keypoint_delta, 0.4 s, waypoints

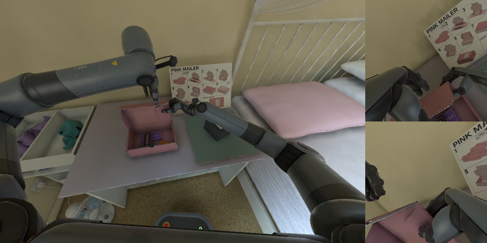R -98 431 470, -93 26 -27, -28 -1 96, 4, tips 18 37 123, 24 57 124, 6 58 123, -14 58 120. L -116 311 420, 4 99 -15, 26 -15 -95, 58, tips 17 -10 123, 27 -84 125, 6 -84 124, -16 -84 121. Base. Head 3 48. Camera 1362, 0 74 67, 100 0 0

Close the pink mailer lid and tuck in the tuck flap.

R500500500500501505502501496t503512495i500497499m500496498r500497499 L481504534508482464506506481t500506500i500495500m500495500r499494500 B500500501 E501500
